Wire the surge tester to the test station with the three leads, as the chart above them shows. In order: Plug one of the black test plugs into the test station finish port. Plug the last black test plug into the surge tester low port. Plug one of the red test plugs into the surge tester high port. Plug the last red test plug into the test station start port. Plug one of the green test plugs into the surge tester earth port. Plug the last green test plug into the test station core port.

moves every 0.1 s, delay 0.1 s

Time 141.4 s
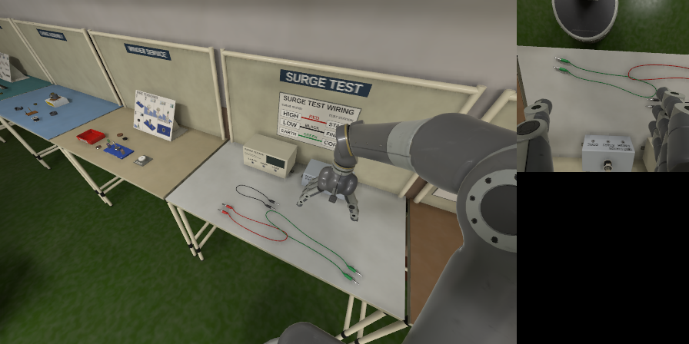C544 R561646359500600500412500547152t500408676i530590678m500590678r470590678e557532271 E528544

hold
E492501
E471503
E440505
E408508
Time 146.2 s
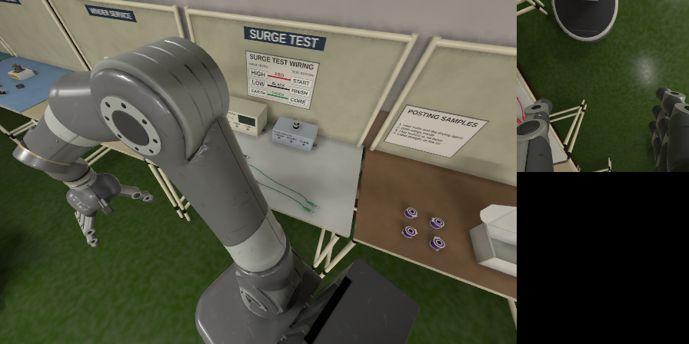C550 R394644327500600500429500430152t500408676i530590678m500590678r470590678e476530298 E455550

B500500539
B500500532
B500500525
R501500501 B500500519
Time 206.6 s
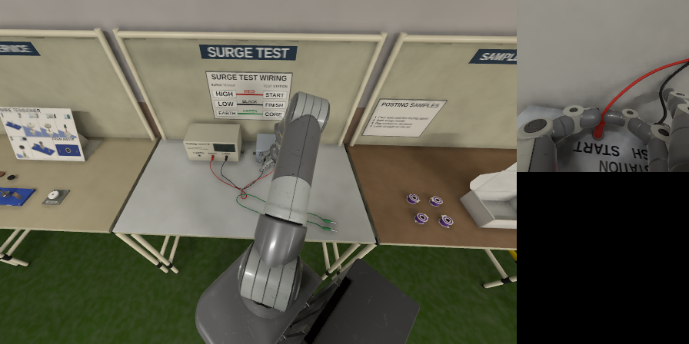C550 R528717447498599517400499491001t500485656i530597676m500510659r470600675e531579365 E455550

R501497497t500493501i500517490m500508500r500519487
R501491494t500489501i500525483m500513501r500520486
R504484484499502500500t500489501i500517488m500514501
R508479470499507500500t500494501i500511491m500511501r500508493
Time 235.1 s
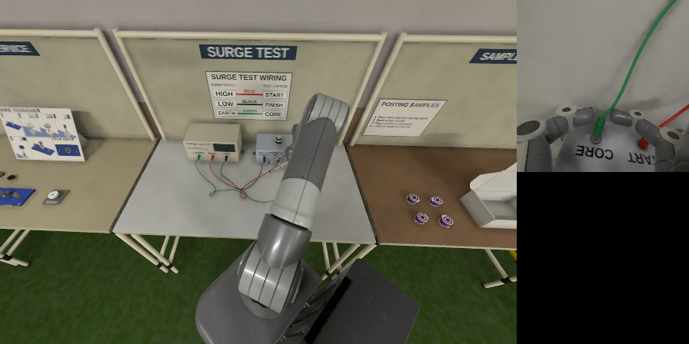C550 R548716442498598517401500488020t500477658i530625656m500520660r470620661e541578360 E455550

Rr500503497
Rt500505500m500496500r500504496
R500501500m500495500
R500502501t500505500
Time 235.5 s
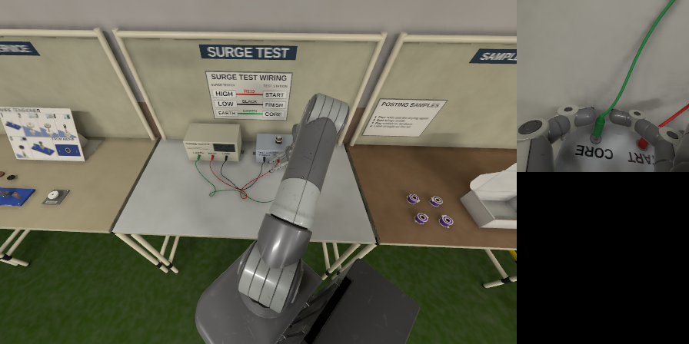C550 R548716442498599517401500488014t500480658i530625656m500517660r470624657e541579360 E455550

Rt500504500m500495500
R500501500t500503500m500495500
R500500500501500500500t500498500m500495500
Rm500495500
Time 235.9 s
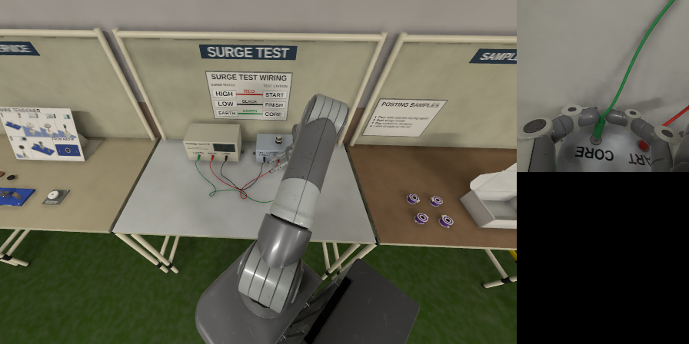C550 R548716443498598518401500488007t500483658i530625656m500513660r470625657e541579360 E455550

R500500501m500495500
R500500502m500494500
R500500504m500494500
R501500506m500494499
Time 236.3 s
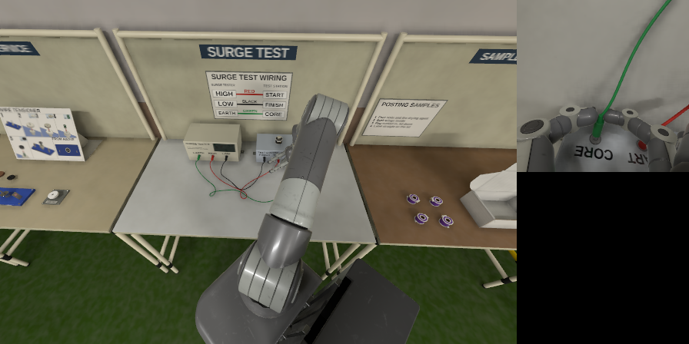C550 R548716443498598518401500489006t500480658i530625656m500509662r470625657e541579361 E455550

R501500507t500504498i500499501m500494496r500499501
R500500507t500510496i500495504m500487491r500495505
R501499508t500514493i500493506m500480486r500493506
R501498509t500515492i500492506m500478485r500493506
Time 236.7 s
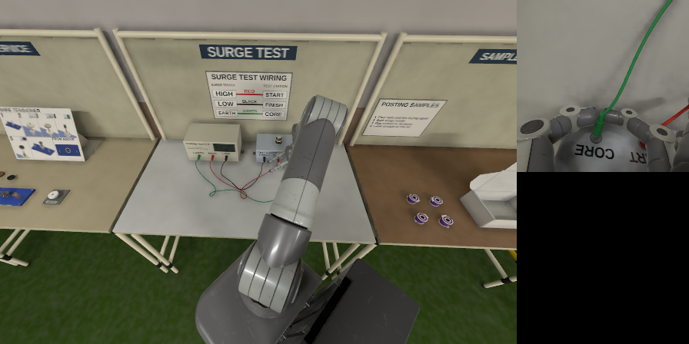C550 R548717445498598518401500489004t500482657i530621660m500509661r470621660e541580362 E455550

R500497510t500513493i500492506r500492506
R499498510i500492506r500492506
R500497511i500492505r500492506
R500497510i500492505r500492505
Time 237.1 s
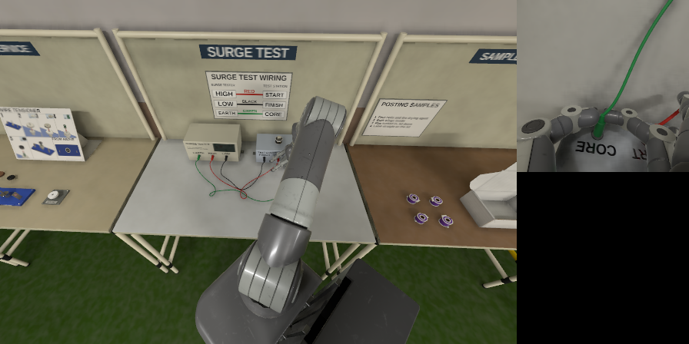C550 R548717447498598518401500489003t500483657i530611667m500509661r470611668e541582362 E455550

R500497511500499500500i500492505r500493505
R500497512i500492504r500494503
Ri500492504r500496502
Ri500493504r500499500
